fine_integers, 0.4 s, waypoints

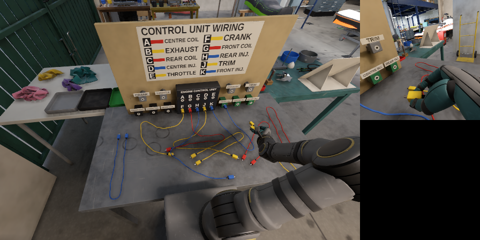R 423 -296 105, 79 20 -57, 25 -97 0, 2, tips 10 29 104, 15 50 106, 6 37 53. Base. Head -8 49. Camera 16 147 706, 65 -9 -75, -14 -99 0
42251,-29630,10470,-26707,-3389,-13888,198,1038,2898,10406,1481,4980,10558,575,3732,5312,0,0,0,-1413,8550

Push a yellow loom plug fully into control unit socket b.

39647,-28633,10918,-26647,-3429,-13876,0,1599,4815,9695,1714,2979,9752,574,3753,5286,3,1,0,-1416,8550
